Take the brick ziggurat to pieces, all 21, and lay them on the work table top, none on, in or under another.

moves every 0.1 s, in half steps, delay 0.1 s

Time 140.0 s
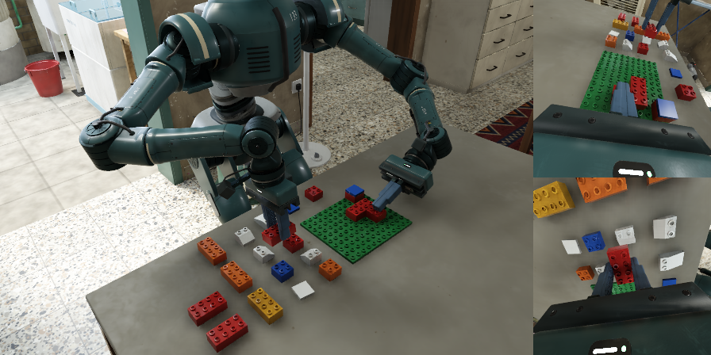C534 R497642410512599496439511579031e418595427 L553646434429541443438501578000e596613540

R414500449504500506500
R413504451504500506500
R413504451504500506500
R411502450504500506500
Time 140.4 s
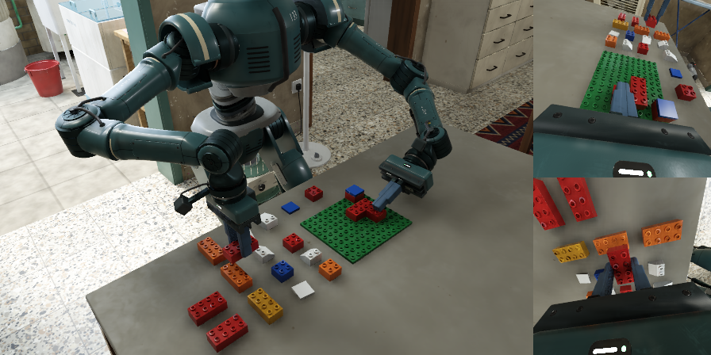C534 R478642399507600498439506579031e406589431 L553646434429541443438501578000e596613540

R413502451504500506500
R426518460502500505500
R447536471502500505500
R473548486
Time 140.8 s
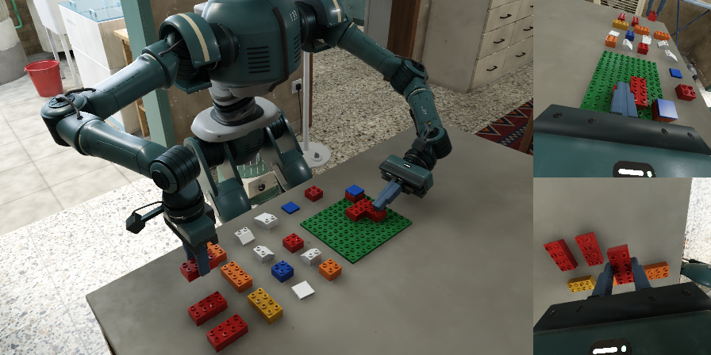C534 R460643389503600500438502579031e400586435 L553646434429541443438501578000e596613540

R492550498
R500542500
R500528500
hold
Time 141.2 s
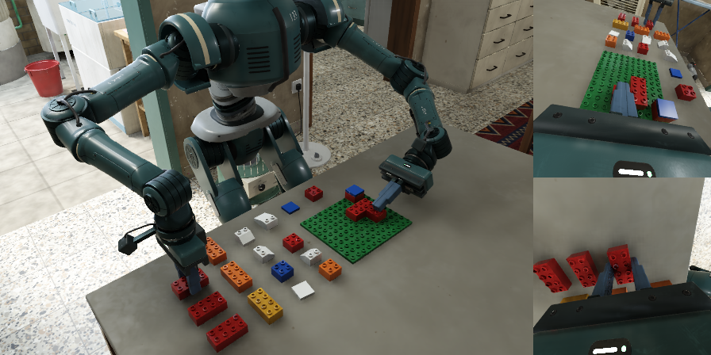C534 R456653388502600501438500579031e399587436 L553646434429541443438501578000e596613540

R502508501
hold
hold
R502508501502500501514
hold
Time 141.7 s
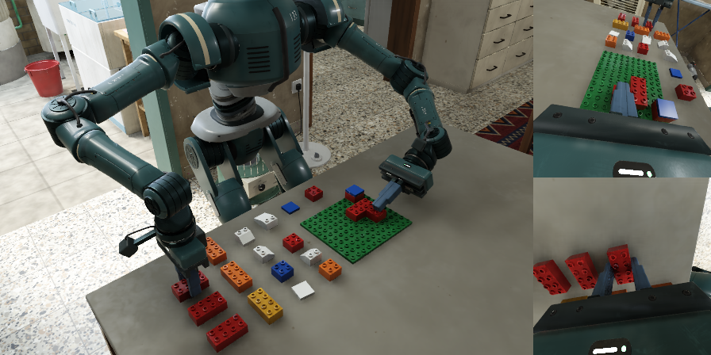C534 R456653388502600500438501579031e399587436 L553646434429541443438501578000e596613540

hold
hold
hold
hold
R501472498
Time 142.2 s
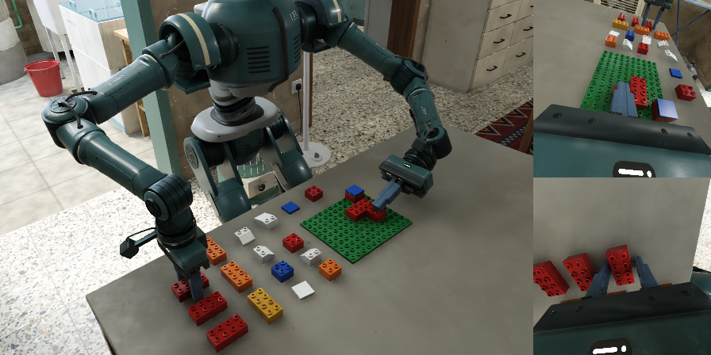C534 R456654388502600501438500579045e399588436 L553646434429541443438501578000e596613540

R504444497e496478500
R526444511500500500503
R553462527
R577480539500500500496
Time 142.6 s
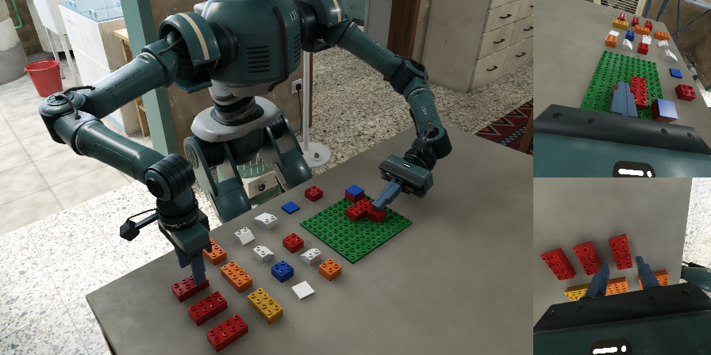C534 R460645390502600501438501579048e399585435 L553646434429541443438501578000e596613540

R587492545
R595498551
R598498555
R593498555499500502500
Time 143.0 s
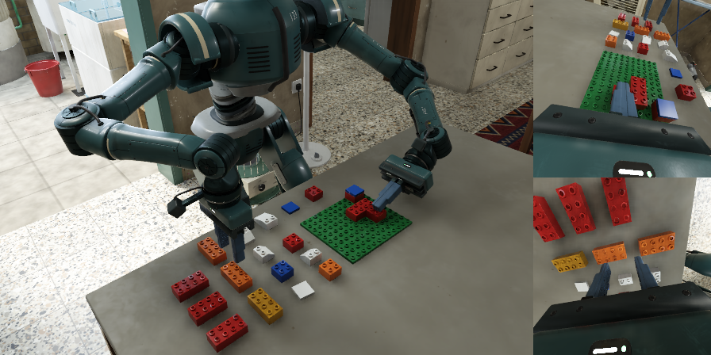C534 R479642400502600500438501579043e408589431 L553646434429541443438501578000e596613540

R590502553
R589502550
R588502547
R586500551
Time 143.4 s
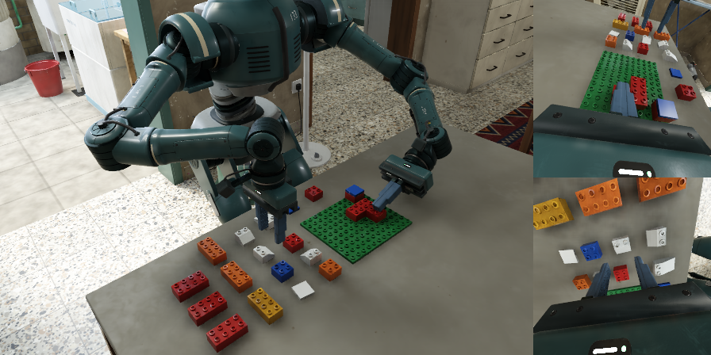C534 R498642412501600499438501579043e422595425 L553646434429541443438501578000e596613540

R585498553
R586500551
R591502546
R591502542499500502500
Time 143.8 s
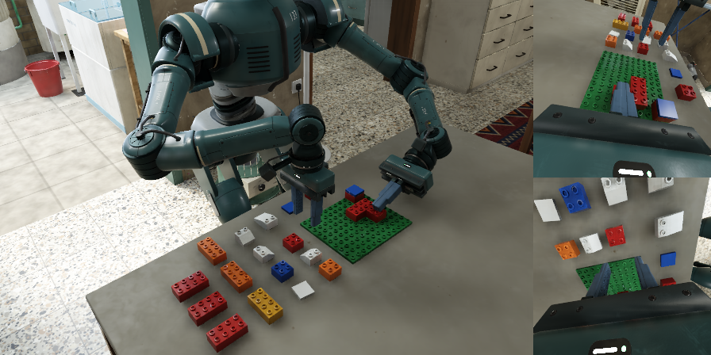C534 R516642423501600500438501579043e440599423 L553646434429541443438501578000e596613540

R590502544
R592502545
R586506542
R563520530
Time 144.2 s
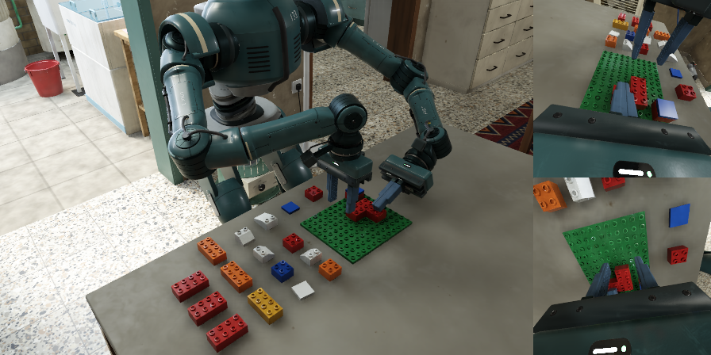C534 R536642433500600499438500579043e460601425 L553646434429541443438501578000e596613540

R536534518
R516538508
R506532501
R501528498
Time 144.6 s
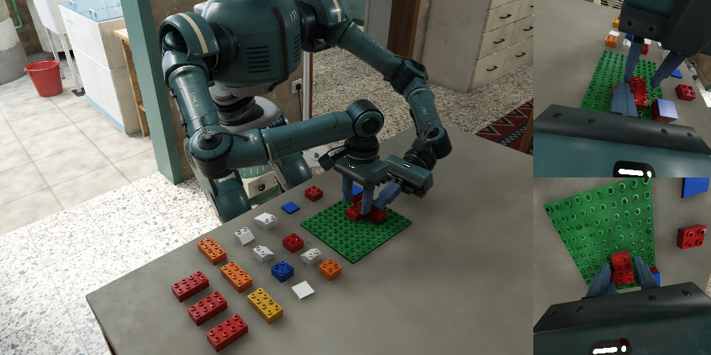C534 R543647437500600499438501579043e469603428 L553646434429541443438501578000e596613540

R499526497
R501516498
hold
R500502500
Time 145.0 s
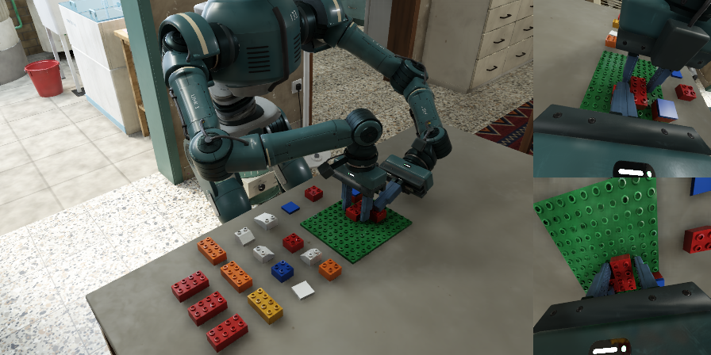C534 R543652437500600499438501579043e469605429 L553646434429541443438501578000e596613540

hold
R501502498500500500494
R503502499
R504502500502500501462
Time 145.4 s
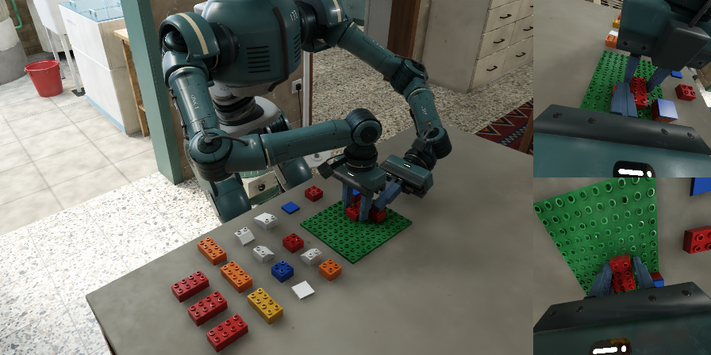C534 R543652437500600499438501579037e469605429 L553646434429541443438501578000e596613540

hold
R502502501500500500500
hold
hold
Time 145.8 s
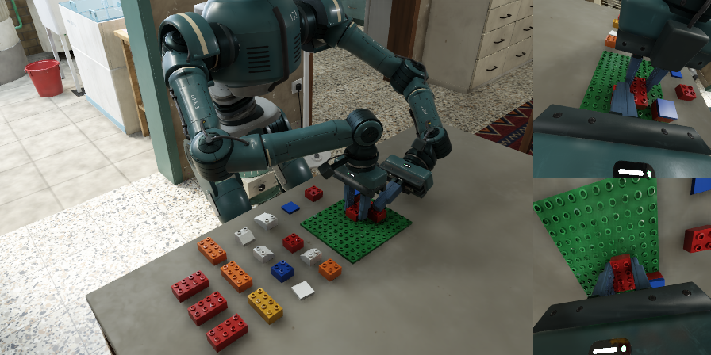C534 R543652437500600499439501579031e469605429 L553646434429541443438501578000e596613540

hold
R502502501499500497500
R501500503496500494500
R501500503494500490500
R501498503495500488500
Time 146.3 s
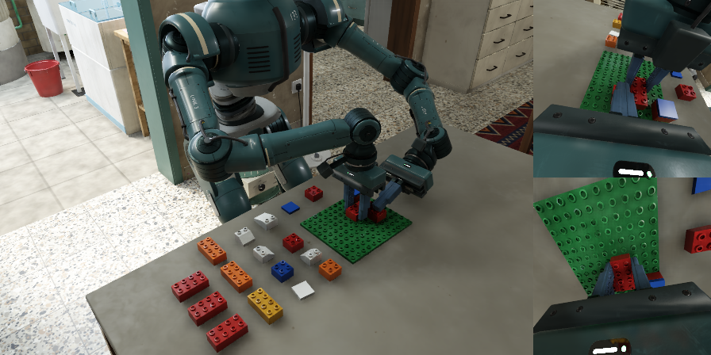C534 R543652437502600497439504579031e468605429 L553646434429541443438501578000e596613540

R501498503497500485500
R500496504497500483500e471500492
R500494504498498486500
R500492504498498486500
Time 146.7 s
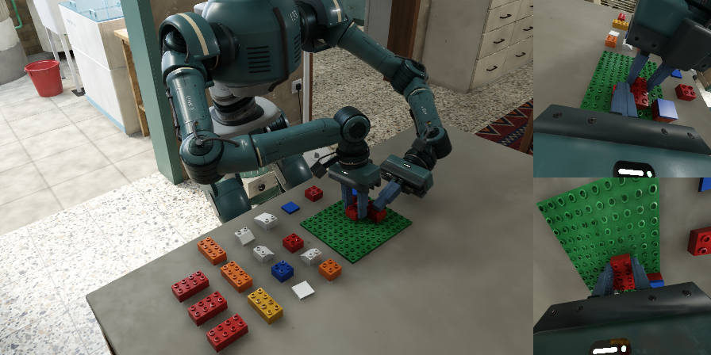C534 R543652437511599492439513579031e464606428 L553646434429540443438501578000e596613540

R498490504499500488500
R498486504502500492500
R498488504 L503526504
R499490502
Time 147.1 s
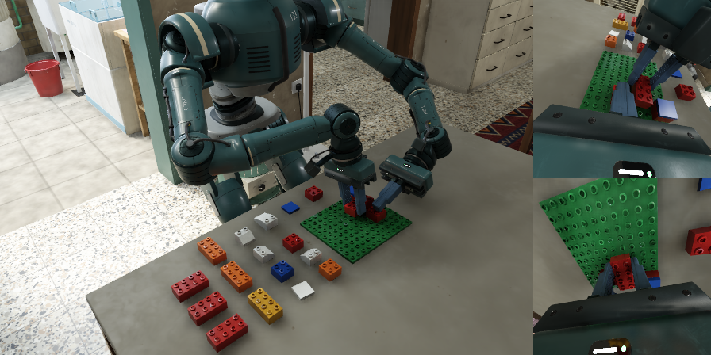C534 R542649438518598492440518578031e460606427 L553646434429541443438501578000e596613540

hold
hold
hold
R484482487
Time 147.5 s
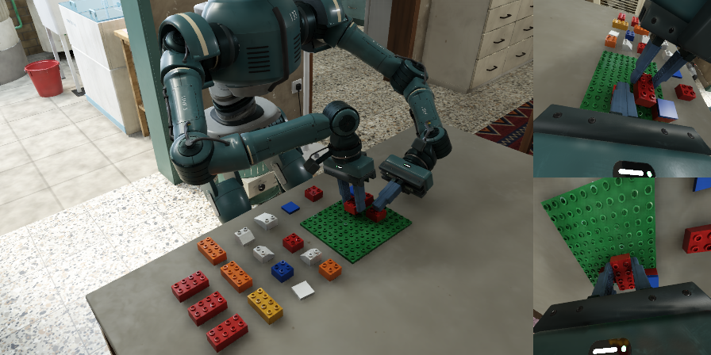C534 R542648438518598492440518578031e460605426 L553646434429541443438501578000e596613540

R465464476
R441468465
R425484462503500504500
R416496462504500506500 L503520504
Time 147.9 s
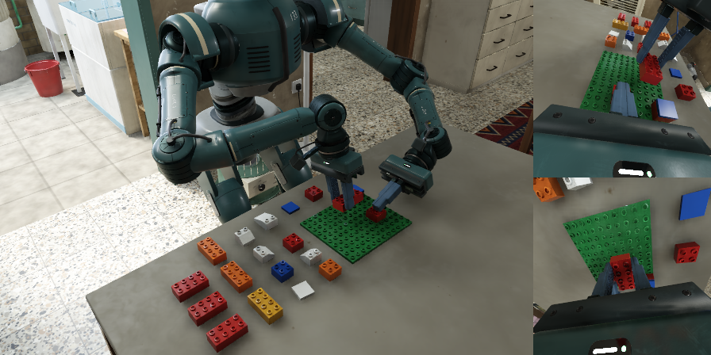C534 R533642433518598492440518578031e452603424 L553646434429541443438501578000e596613540

R414500463 L503514504
R409504462502500505500 L502508505
R406506463504500506500 L502502505
R407502462504500506500 L502494505503500499500
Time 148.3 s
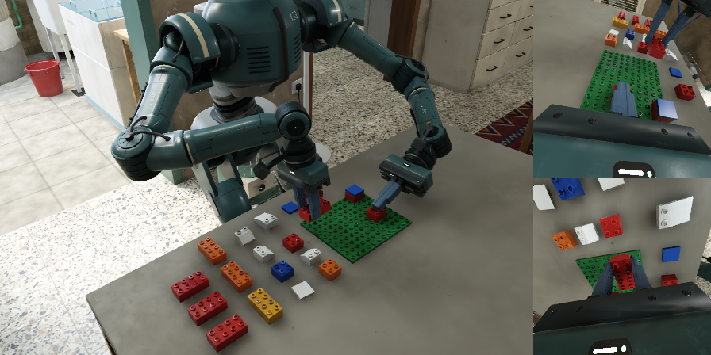C534 R513642425515599494440514579031e434600424 L553646435429542443438501578000e596613540

R407500462504500505500 L504486505
R406498461503500504500 L515486510
R403498462502500505500 L523496516
R402500463504500506500 L528502521
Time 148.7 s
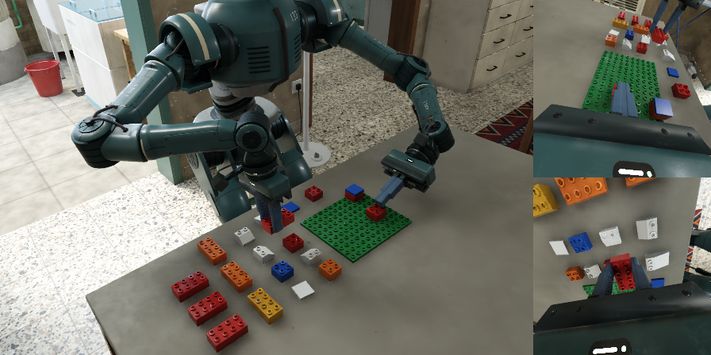C534 R493642417511599496439510579031e415594428 L556644437429543443438500578000e598611542

R404502464504500506500 L526506520
R406504463502500505500 L515510514
R406502463502500505500 L507516508
R408502464503500504500 L501518503
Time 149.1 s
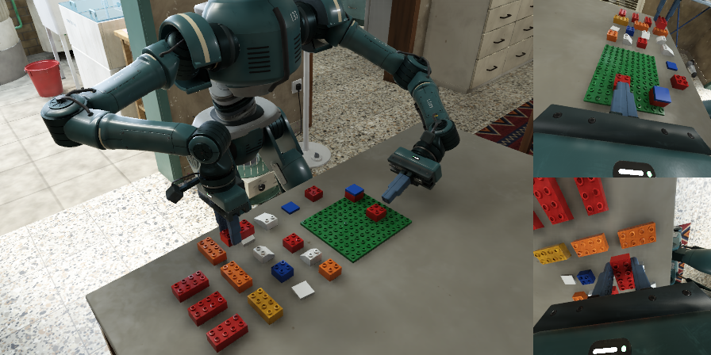C534 R472642409507600498439506579031e400586435 L560646440429543443438500578000e599611546

R410500465504500505500 L500518500
R409500467504500506500
R414502467502500505500 L501504498
R427518472
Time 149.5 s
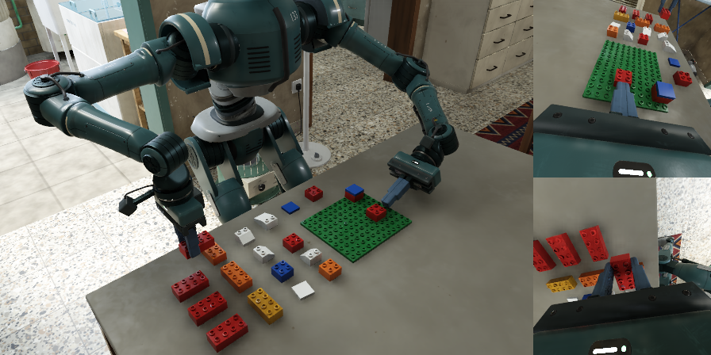C534 R453642401504600500439502579031e391578442 L560649440429542443438500578000e598613546

R447534480501500503500
R472544493
R491546500
R499534502
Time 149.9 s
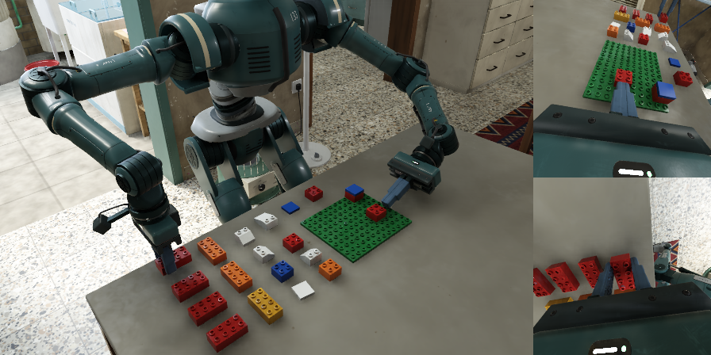C534 R443650398503600501438501579031e388576445 L560649440429543443438500578000e598613546

R502524501
hold
R500504500
R500504500
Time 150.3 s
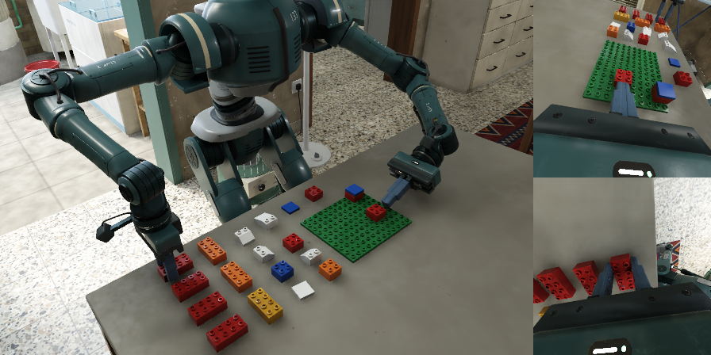C534 R443653398503600501438501579031e388577445 L560649440429543443438500578000e598613546

hold
R500504500501500503515
R500504500501500503514
R500504500500500500500
hold
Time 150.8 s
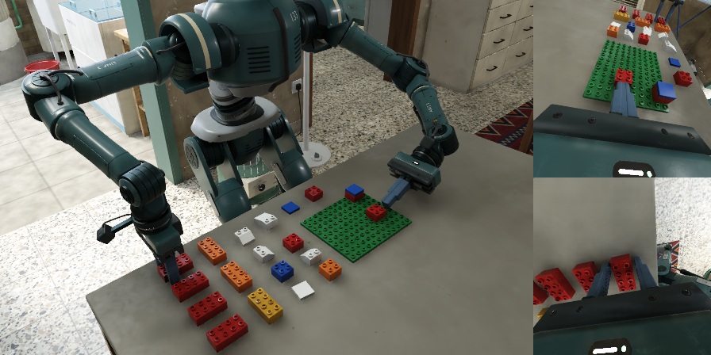C534 R443654398502600502438500579045e389577444 L560649440429543443438500578000e598613546

hold
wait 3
R500498500
R499498502
hold
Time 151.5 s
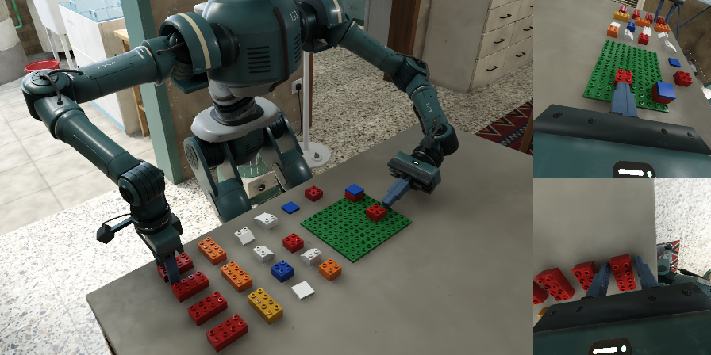C534 R443654398503600501438501579045e388577445 L560649440429543443438500578000e598613546

hold
hold
R501472498 L500504500
R506444501 L500508500
R527444509 L500510500
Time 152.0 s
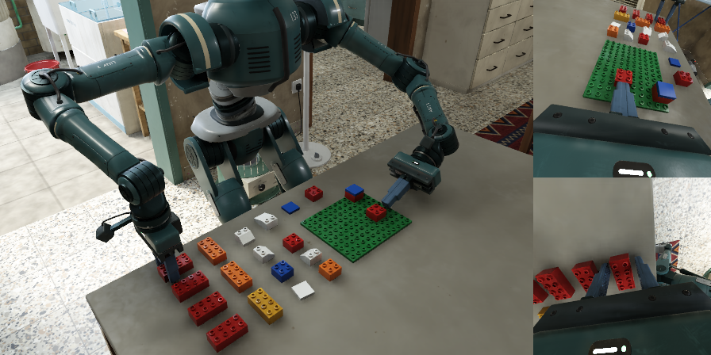C534 R443652398503600501438501579045e388576445 L560649440429543443438500578000e598613546

R553460518 L498510499
R578480524 L498508499
R589492528499500502500 L498508499
R594498532e549538458 L498506499
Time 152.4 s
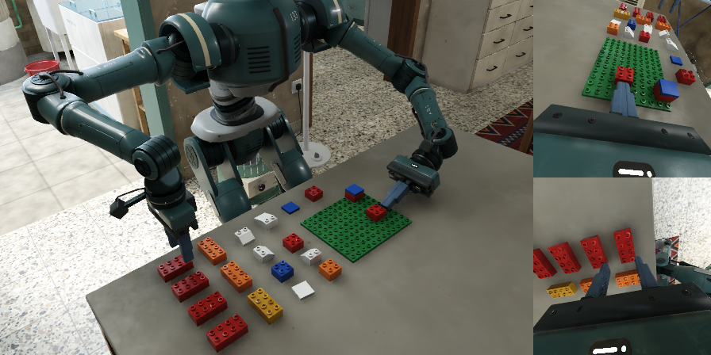C534 R454642401503600501438501579045e391579442 L560651440429543443438500578000e598614545

R595500533 L500508500
R595500530
R592500531 L501510503
R595500530500500500500 L501514503
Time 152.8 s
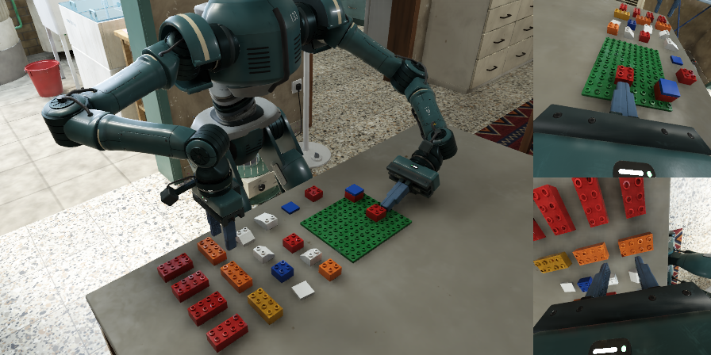C534 R474642408502600501438501579045e402587433 L560651440429542443438501578000e597615545

R596502531 L501516503
R595504533499500502500
R594500532 L502518501
R595500533 L502520501
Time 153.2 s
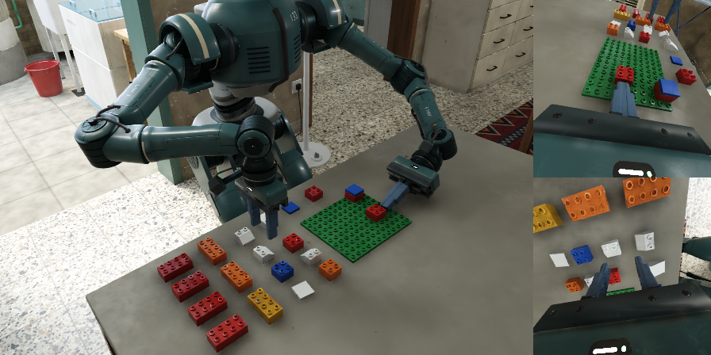C534 R494642415501600500438500579045e420595426 L560651440429541443438501578000e597615545

R595502533 L500522500
R596502531
R599500530500500500500
R597500530
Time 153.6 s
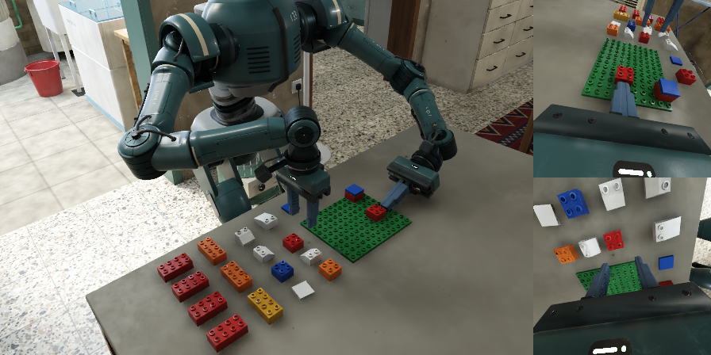C534 R515642423501600500438500579045e440599423 L560651440429541443438501578000e597615545

R596500531
R595498529
R594496528500500500500
R597498530
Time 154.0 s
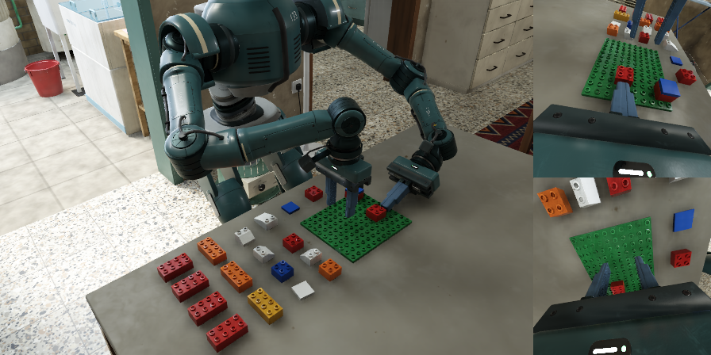C534 R535642430500600500438500579045e461601425 L560651440429541443438501578000e597615545

R595506530497500501500
R566520520
R531532509
R506536501501500498500
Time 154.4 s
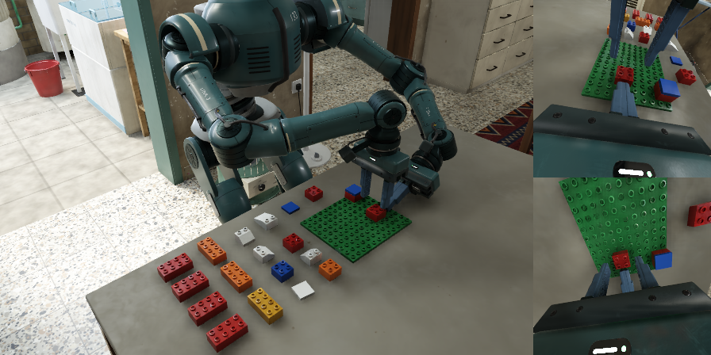C534 R553643436499600499439500579045e480599431 L560651440429541443438501578000e597615545

R502532501
R500530500
R500528500
R501518498
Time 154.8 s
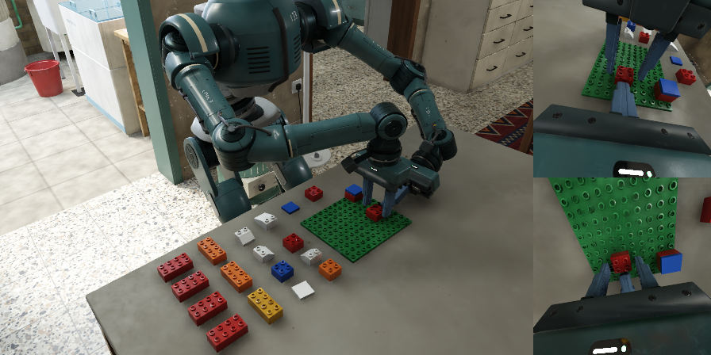C534 R554650437500600499438501579045e480602432 L560651440429541443438501578000e597615545

hold
R501502498
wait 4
R502504496
hold
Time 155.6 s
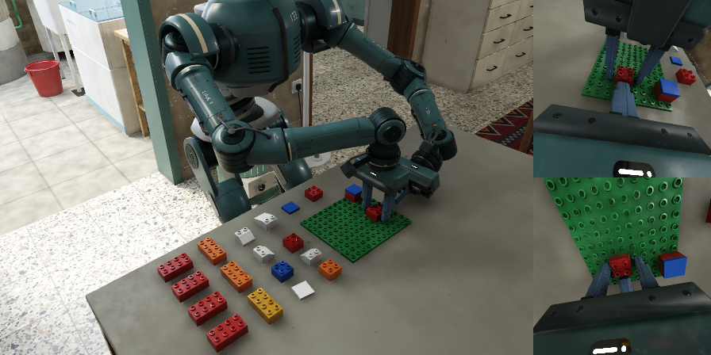C534 R554652437500600499439501579045e480603432 L560651440429541443438501578000e597615545

hold
hold
R501502498500500500492
hold
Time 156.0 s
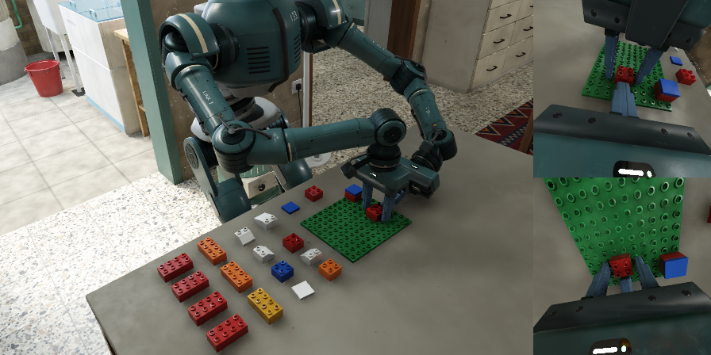C534 R554652437500600499439501579044e480603432 L560651440429541443438501578000e597615545

R499502497
hold
R501502498502500501464
hold
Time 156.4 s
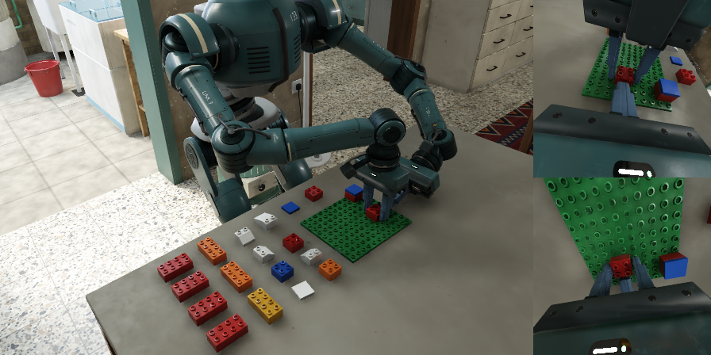C534 R554652436500600499439501579032e479603432 L560651440429541443438501578000e597615545

R501502498500500500500
hold
hold
hold
R501500498499500497500
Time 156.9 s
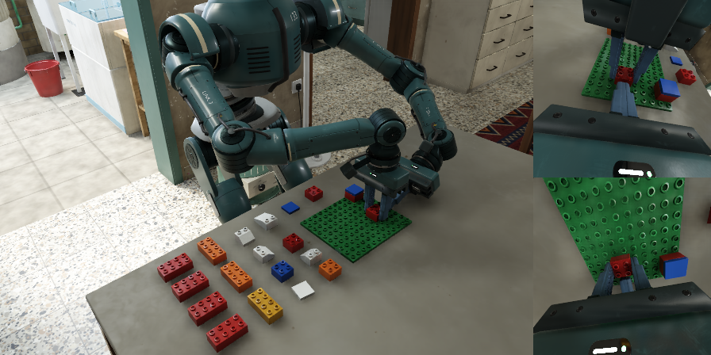C534 R554652436500600499439501579031e479603432 L560651440429541443438501578000e597615545

R501500498496500494500
R499500497494500490500
R499498497493500487500
R499498497495500488500
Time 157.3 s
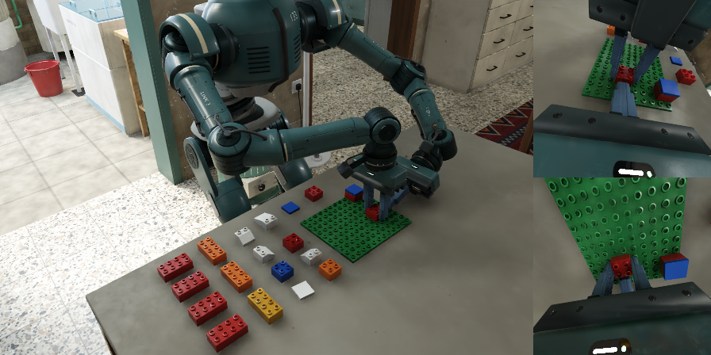C534 R554652436505600496439507579031e477604431 L560651440429541443438501578000e597615545

R498498499496500487500
R496498498497500487500
R496496498499500488500
R498494499499500493500
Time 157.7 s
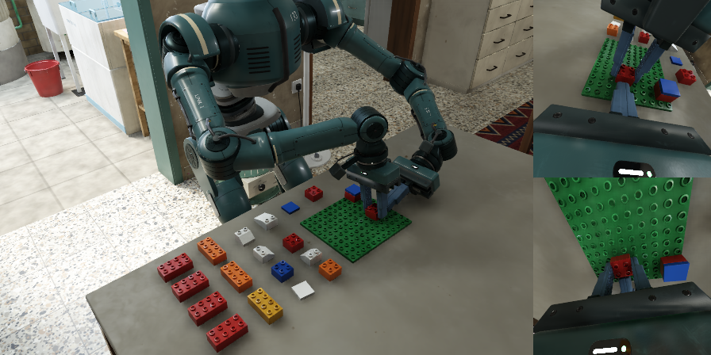C534 R554651436515599493440515578031e472605430 L560651440429541443438501578000e597615545

R498492499498500495500
R499490497
R501490498 L501522503
hold
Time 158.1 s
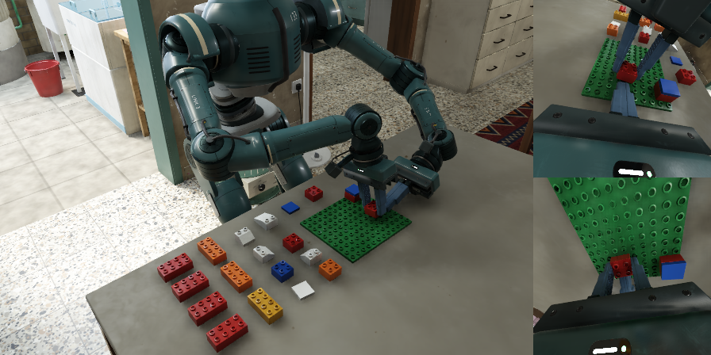C534 R553649436519598492441518578031e470605429 L560651440429541443438501578000e597615545

hold
hold
R500490478503500504500
R499482454503500508500
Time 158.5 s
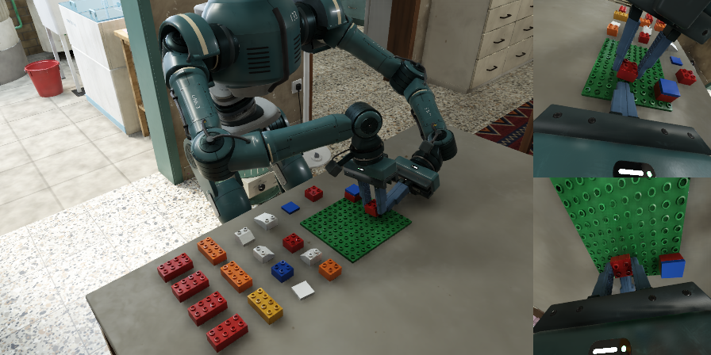C534 R553648436518598492440518578031e470605429 L560651440429541443438501578000e597615545

R499486436503500511500
R500496430503500513500
R500498426503500513500
R498500425503500513500
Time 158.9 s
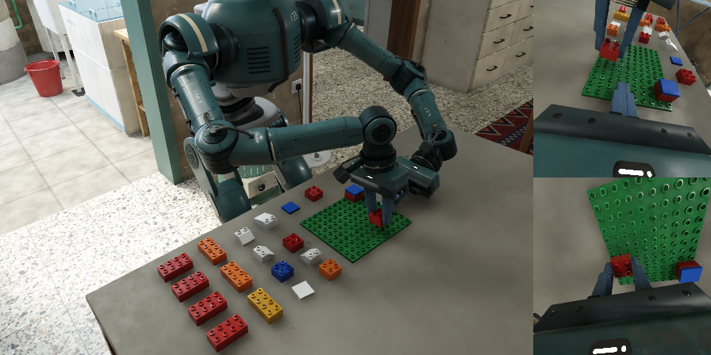C534 R553645423510599495439511579031e472600428 L560651440429541443438501578000e597615545

R495500426503500513500
R496502428501500512500
R498510434501500512500
R498518443502500510500
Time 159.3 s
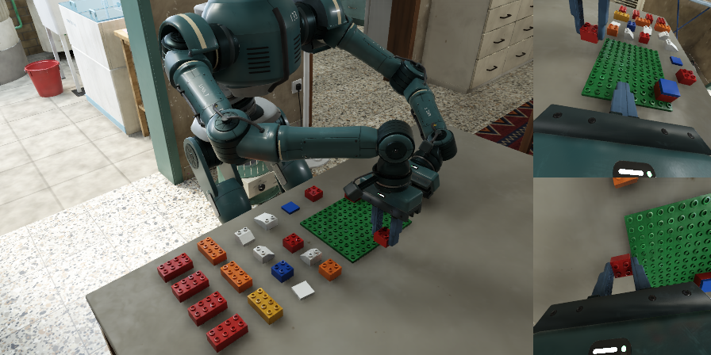C534 R552645407501600497438503579031e479595429 L560651440429541443438501578000e597615545

R500530464
R503536486499500502500
R502532496
R499522497
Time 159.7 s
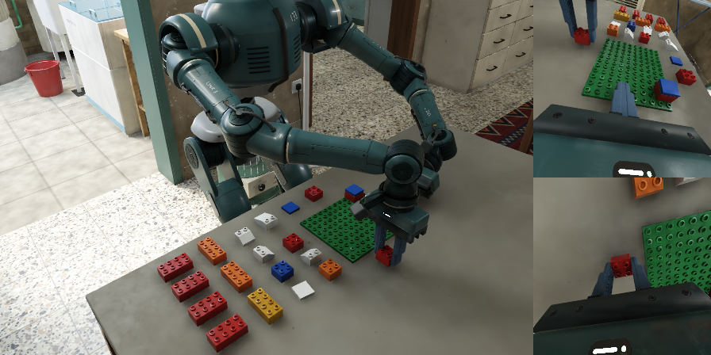C534 R552651401498600497438501579031e485594432 L560651440429541443438501578000e597615545

R499514497
R501506498
hold
hold
R501502498500500500514
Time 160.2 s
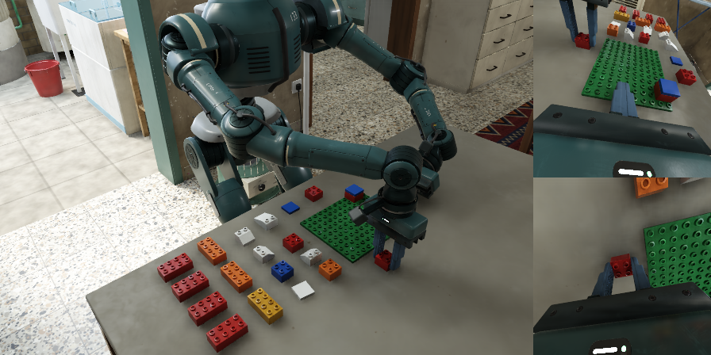C534 R552653401498600497438501579031e485595433 L560651440429541443438501578000e597615545

hold
hold
hold
hold
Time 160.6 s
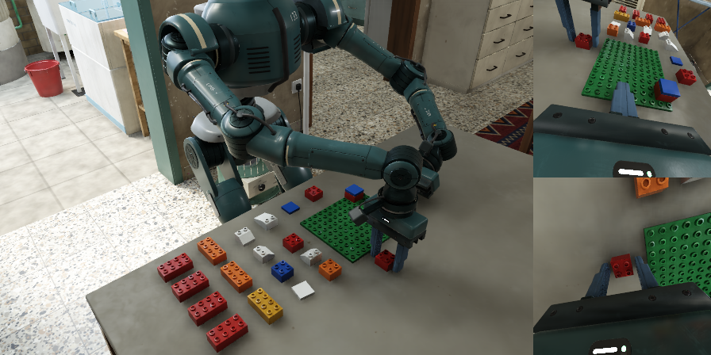C534 R552653401498600497438501579045e485595433 L560651440429541443438501578000e597615545

hold
R500476500
R499452502502498501500
R500450513500488500500
R501470530500476500500
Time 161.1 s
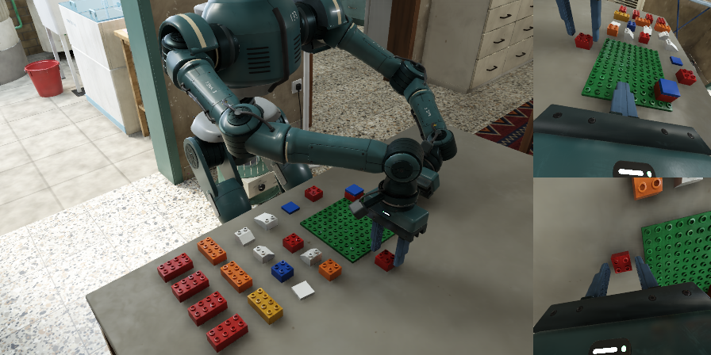C534 R552648401498600497438501578045e484593432 L560651440429541443438501578000e597615545

R500486540502468501500
R496496543502464501500
R493500544502462501500
R491500545502462501500
